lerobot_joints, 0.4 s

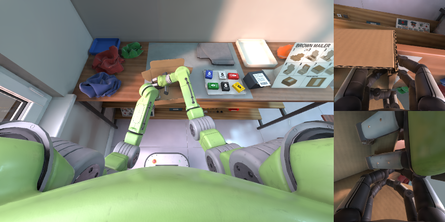R joints -14 10 36 55 69 -91 -63, 600 96 84, 21 72 -66, -30 69 66, 0, tips 18 6 141, 18 13 145, -18 -2 143, -18 -10 148. L joints -17 -13 37 84 19 -95 -39, 559 96 29, 51 2 -86, -10 99 -4, 11, tips 18 15 146, 18 -12 146, -18 -12 145, -18 15 146. Torso joints 699. Base. Head 0 64. Camera 93 0 725, 44 0 -90, 0 -100 0
{"right_j1.pos": -13.6, "right_j2.pos": 9.8, "right_j3.pos": 36.1, "right_j4.pos": 55.2, "right_j5.pos": 68.9, "right_j6.pos": -91.0, "right_j7.pos": -63.1, "right_grip.pos": 0, "right_thumb_x.pos": 18.4, "right_thumb_y.pos": 5.6, "right_thumb_z.pos": 141.0, "right_index_x.pos": 18.4, "right_index_y.pos": 13.5, "right_index_z.pos": 145.3, "right_middle_x.pos": -18.4, "right_middle_y.pos": -2.2, "right_middle_z.pos": 142.9, "right_ring_x.pos": -18.4, "right_ring_y.pos": -9.8, "right_ring_z.pos": 148.0, "left_j1.pos": -16.9, "left_j2.pos": -12.6, "left_j3.pos": 36.7, "left_j4.pos": 84.4, "left_j5.pos": 18.8, "left_j6.pos": -94.8, "left_j7.pos": -39.1, "left_grip.pos": 9, "left_thumb_x.pos": 18.3, "left_thumb_y.pos": 15.4, "left_thumb_z.pos": 146.2, "left_index_x.pos": 18.4, "left_index_y.pos": -11.5, "left_index_z.pos": 145.6, "left_middle_x.pos": -18.4, "left_middle_y.pos": -11.6, "left_middle_z.pos": 145.5, "left_ring_x.pos": -18.4, "left_ring_y.pos": 15.1, "left_ring_z.pos": 146.5, "t1.pos": 699.2, "forward.pos": 0.0, "left.pos": 0.0, "turn_left.pos": 0.0, "pan.pos": 0.1, "tilt.pos": 64.0}

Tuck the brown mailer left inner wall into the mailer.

{"right_j1.pos": -13.9, "right_j2.pos": 10.1, "right_j3.pos": 34.8, "right_j4.pos": 54.6, "right_j5.pos": 68.1, "right_j6.pos": -89.4, "right_j7.pos": -64.5, "right_grip.pos": 0, "right_thumb_x.pos": 18.6, "right_thumb_y.pos": 25.1, "right_thumb_z.pos": 126.1, "right_index_x.pos": 18.4, "right_index_y.pos": -28.1, "right_index_z.pos": 117.2, "right_middle_x.pos": -18.4, "right_middle_y.pos": -36.9, "right_middle_z.pos": 114.0, "right_ring_x.pos": -18.4, "right_ring_y.pos": 37.1, "right_ring_z.pos": 111.1, "left_j1.pos": -16.8, "left_j2.pos": -12.4, "left_j3.pos": 36.7, "left_j4.pos": 84.2, "left_j5.pos": 18.9, "left_j6.pos": -94.8, "left_j7.pos": -39.1, "left_grip.pos": 6, "left_thumb_x.pos": 18.2, "left_thumb_y.pos": 13.5, "left_thumb_z.pos": 146.0, "left_index_x.pos": 18.4, "left_index_y.pos": -9.9, "left_index_z.pos": 145.1, "left_middle_x.pos": -18.4, "left_middle_y.pos": -11.3, "left_middle_z.pos": 145.3, "left_ring_x.pos": -18.4, "left_ring_y.pos": 13.2, "left_ring_z.pos": 145.9, "t1.pos": 698.7, "forward.pos": -0.1, "left.pos": 0.0, "turn_left.pos": 0.0, "pan.pos": 0.0, "tilt.pos": 64.0}
